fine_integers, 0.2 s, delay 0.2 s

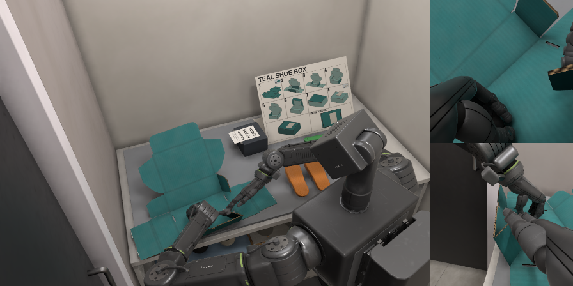R 406 43 69, -51 30 -80, 49 87 2, 24, tips 47 87 63, 22 119 82, 3 129 86, -15 122 82, -33 103 72. L 513 192 28, 6 -1 -100, -98 20 -6, 6, tips 12 -29 104, 18 -48 106, 3 -48 106, -10 -48 103, -23 -50 92. Base. Camera -301 579 1203, 64 -38 -67, -57 -81 -9
40574,4268,6870,-6277,-24409,-2294,2414,4654,8699,6257,2233,11881,8156,336,12865,8562,-1469,12202,8193,-3339,10301,7170,51283,19230,2772,-19644,24035,-679,606,1246,-2922,10435,1775,-4756,10581,320,-4820,10561,-1045,-4821,10255,-2272,-5049,9159,0,0,0

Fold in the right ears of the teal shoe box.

40602,1814,6795,-6509,-24705,-2477,2421,4654,8697,6259,2253,11873,8173,335,12892,8530,-1469,12162,8150,-3341,10299,7087,51311,19334,2097,-19642,24009,-665,707,1340,-2852,10558,1777,-4796,10581,272,-4883,10579,-1047,-4816,10257,-2279,-5042,9161,2,-3,-2
